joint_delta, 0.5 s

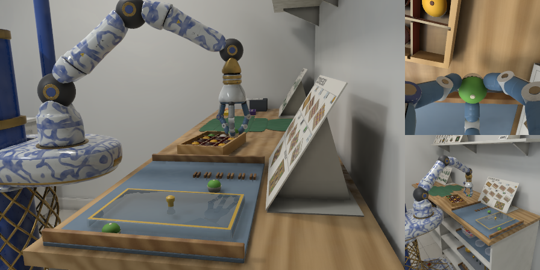R joints -15 41 -3 78 2 61 41, 598 119 96, 1 -1 -100, 87 -49 1, 29, tips 0 -22 146, 20 11 146, -19 11 147. Torso joints 505. Base. Camera 729 -1019 307, -20 96 -19, 98 19 -4

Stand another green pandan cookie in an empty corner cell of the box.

R398547510413497540599485t500505498i492496497m507496497 B500500500
